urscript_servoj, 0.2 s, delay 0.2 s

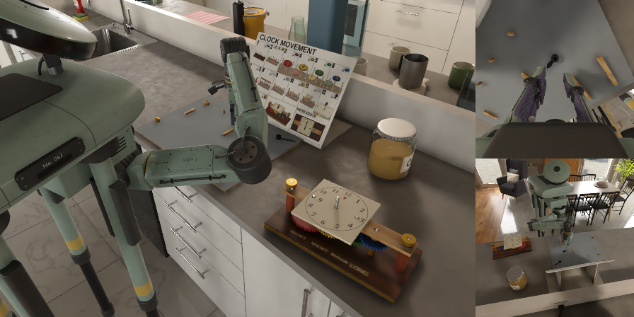R joints 75 97 -62 112 108 -113 100, 615 -138 92, 0 0 -100, -84 -54 0, 32. Torso joints 620. Base. Camera -249 -690 719, 67 44 -60, 51 -86 -5
servoj([1.3010, 1.6910, -1.0820, 1.9521, 1.8816, -1.9710, 1.7473])
rq_move(187)
set_torso([0.620])
set_base([0.000, 0.000, 0.0000])

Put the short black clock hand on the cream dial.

servoj([1.3817, 1.8383, -1.2110, 1.9447, 1.9577, -1.7965, 1.9418])
set_base([0.000, 0.000, 0.0002])
